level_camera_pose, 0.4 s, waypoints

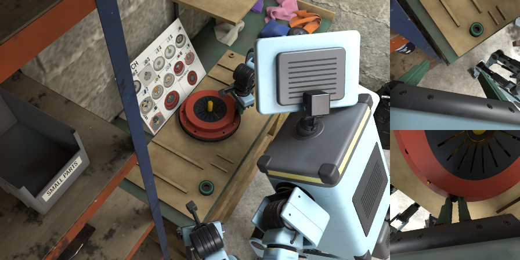R 185 1166 912, 0 100 0, -46 0 89, 14. L 11 1083 381, -9 88 47, 98 0 19, 110. Base. Camera 1237, 0 82 57, 100 0 0
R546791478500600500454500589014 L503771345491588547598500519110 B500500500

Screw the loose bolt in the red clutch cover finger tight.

R546791478500600500478500598000 B500499500
